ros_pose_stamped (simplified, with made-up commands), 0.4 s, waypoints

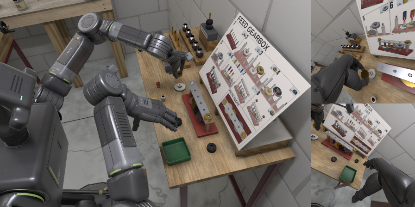R 437 10 211, 0 0 -100, 100 0 0, 96, tips 15 -12 123, 21 106 124, 4 106 125, -13 107 122, -28 104 102. L 577 312 133, 0 0 -100, -62 -78 0, 12, tips 15 -28 124, 15 -65 125, 7 -45 63, -10 -43 56, -22 -42 51. Base. Camera 440 -418 782, 2 67 -74, 98 -14 -10
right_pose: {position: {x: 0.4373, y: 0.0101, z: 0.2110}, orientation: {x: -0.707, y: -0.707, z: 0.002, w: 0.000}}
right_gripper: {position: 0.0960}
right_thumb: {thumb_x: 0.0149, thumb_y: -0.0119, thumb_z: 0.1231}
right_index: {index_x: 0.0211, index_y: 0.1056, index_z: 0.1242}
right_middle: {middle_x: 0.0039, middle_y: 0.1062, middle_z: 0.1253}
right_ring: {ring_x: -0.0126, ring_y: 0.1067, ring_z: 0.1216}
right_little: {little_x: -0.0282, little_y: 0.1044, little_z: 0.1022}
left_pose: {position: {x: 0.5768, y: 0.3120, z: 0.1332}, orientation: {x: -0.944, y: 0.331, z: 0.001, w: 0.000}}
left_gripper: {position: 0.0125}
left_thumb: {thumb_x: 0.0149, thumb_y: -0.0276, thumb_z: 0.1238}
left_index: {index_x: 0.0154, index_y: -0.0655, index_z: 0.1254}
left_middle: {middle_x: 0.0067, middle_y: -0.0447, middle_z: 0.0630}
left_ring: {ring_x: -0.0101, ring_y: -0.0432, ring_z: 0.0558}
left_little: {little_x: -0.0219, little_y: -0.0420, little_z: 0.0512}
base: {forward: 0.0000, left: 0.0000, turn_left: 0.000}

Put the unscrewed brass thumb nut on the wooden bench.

right_pose: {position: {x: 0.4369, y: 0.0101, z: 0.2101}, orientation: {x: -0.707, y: -0.707, z: 0.001, w: 0.000}}
left_pose: {position: {x: 0.5442, y: 0.3327, z: 0.1034}, orientation: {x: -0.840, y: 0.543, z: -0.001, w: -0.004}}
left_gripper: {position: 0.0000}
left_thumb: {thumb_x: 0.0157, thumb_y: -0.0398, thumb_z: 0.1207}
left_index: {index_x: 0.0170, index_y: -0.0520, index_z: 0.1210}
left_middle: {middle_x: 0.0068, middle_y: -0.0447, middle_z: 0.0631}
left_ring: {ring_x: -0.0102, ring_y: -0.0435, ring_z: 0.0556}
left_little: {little_x: -0.0215, little_y: -0.0420, little_z: 0.0513}
